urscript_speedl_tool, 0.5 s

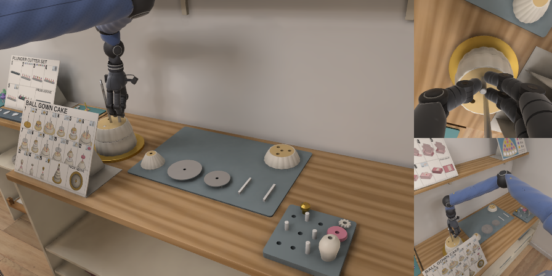R -419 616 1391, -12 99 0, -23 -3 -97, 3, tips 0 -13 177, 15 11 177, -15 13 178. Base. Camera 788, -5 49 87, 100 10 0

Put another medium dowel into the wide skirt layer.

speedl(in_tool([0.002, 0.001, 0.032, 0.00, 0.00, 0.00]), a=5)
rq_move(252)
set_thumb([0.000, -0.003, 0.001])
set_index([0.000, 0.005, 0.001])
set_middle([0.000, 0.002, 0.000])
set_base([0.000, 0.000, 0.000])
